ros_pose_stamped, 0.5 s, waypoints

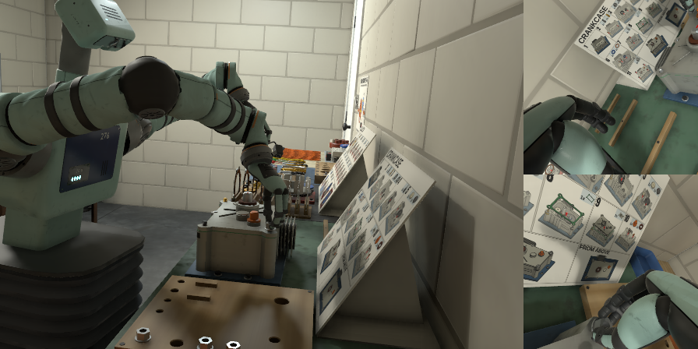R 532 -8 985, 0 0 -100, 72 -70 0, 10, tips 12 28 104, 17 49 105, 3 52 106. L 365 361 1093, 0 0 -100, -98 19 0, 66, tips 13 0 105, 20 -79 106, 5 -78 105. Camera 742 -872 1241, -26 95 -18, 96 28 6
right_pose: {position: {x: 0.5316, y: -0.0078, z: 0.9855}, orientation: {x: -0.921, y: -0.389, z: -0.002, w: 0.001}}
right_gripper: {position: 0.0104}
right_thumb: {thumb_x: 0.0118, thumb_y: 0.0277, thumb_z: 0.1043}
right_index: {index_x: 0.0175, index_y: 0.0494, index_z: 0.1049}
right_middle: {middle_x: 0.0035, middle_y: 0.0521, middle_z: 0.1058}
left_pose: {position: {x: 0.3649, y: 0.3608, z: 1.0927}, orientation: {x: -0.635, y: 0.773, z: -0.002, w: 0.001}}
left_gripper: {position: 0.0661}
left_thumb: {thumb_x: 0.0128, thumb_y: 0.0000, thumb_z: 0.1047}
left_index: {index_x: 0.0199, index_y: -0.0788, index_z: 0.1057}
left_middle: {middle_x: 0.0051, middle_y: -0.0785, middle_z: 0.1051}

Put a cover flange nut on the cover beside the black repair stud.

right_pose: {position: {x: 0.5317, y: -0.0067, z: 0.9861}, orientation: {x: -0.916, y: -0.401, z: 0.002, w: -0.001}}
right_gripper: {position: 0.0130}
right_thumb: {thumb_x: 0.0121, thumb_y: 0.0267, thumb_z: 0.1043}
right_index: {index_x: 0.0175, index_y: 0.0516, index_z: 0.1050}
right_middle: {middle_x: 0.0032, middle_y: 0.0544, middle_z: 0.1060}
left_pose: {position: {x: 0.3649, y: 0.3611, z: 1.0927}, orientation: {x: -0.635, y: 0.773, z: -0.002, w: 0.001}}
left_gripper: {position: 0.0662}
left_thumb: {thumb_x: 0.0130, thumb_y: 0.0005, thumb_z: 0.1048}
left_index: {index_x: 0.0199, index_y: -0.0789, index_z: 0.1057}
left_middle: {middle_x: 0.0059, middle_y: -0.0786, middle_z: 0.1052}
